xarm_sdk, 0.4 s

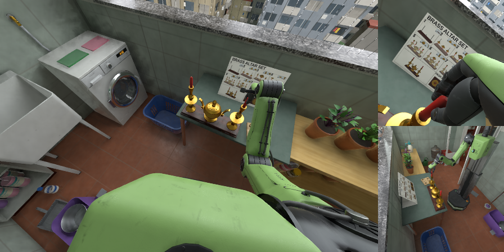R 608 -218 362, 6 -1 -100, 98 -19 6, 10, tips 14 32 125, 24 57 126, 7 57 126, -10 43 55. Base. Camera 114 12 888, 47 9 -88, 18 -98 0
arm.set_servo_cartesian([608.2, -218.1, 362.0, 176.6, -0.1, 78.8])
arm.set_gripper_position(88)
arm.move_thumb(14.2, 32.1, 124.5)
arm.move_index(24.0, 57.0, 125.5)
arm.move_middle(6.6, 57.0, 125.6)
arm.move_ring(-10.0, 42.8, 55.3)
base.move(0.0, 0.0, 0.0)

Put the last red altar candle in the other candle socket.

arm.set_servo_cartesian([608.2, -217.9, 362.1, 176.6, -0.1, 78.7])
arm.set_gripper_position(150)
arm.move_thumb(14.2, 27.6, 124.6)
arm.move_index(24.0, 61.6, 125.7)
arm.move_middle(6.6, 61.2, 125.3)
arm.move_ring(-10.0, 42.5, 55.5)
